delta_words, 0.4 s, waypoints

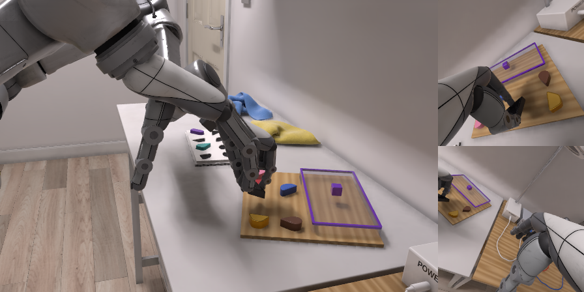R -27 213 445, 0 100 0, 99 0 14, 104, tips 9 -10 133, 25 112 135, 7 113 135, -11 113 131. L 80 380 757, 4 100 1, -98 4 -20, 9, tips 16 -32 134, 17 -67 135, 7 -47 73, -11 -43 65. Base. Camera 1235, 1 37 93, 100 -2 0

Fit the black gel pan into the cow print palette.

R away 1i500500500r500500500 L left 17 up 12 away 90 cw 12 close 9t502481494i503519493m500499495r500499497 B500500500
